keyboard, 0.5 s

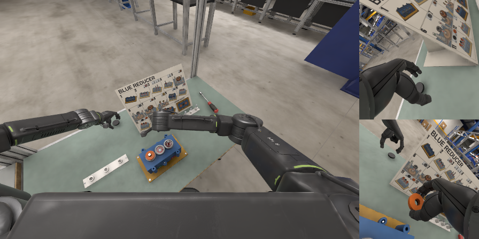R -120 538 317, 0 100 0, -45 0 89, 38, tips 12 15 104, 20 66 105, 5 65 105, -9 35 47, -18 35 43. L -379 597 378, 0 100 0, -18 0 -98, 55, tips 13 -5 104, 20 -73 105, 5 -73 105, -8 -34 55, -18 -33 50. Base. Head 0 56. Camera 1550, 0 83 56, 100 0 0

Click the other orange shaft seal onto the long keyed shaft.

R> d21 r10 s27 q3 x14 L> a21 f4 w22 x1
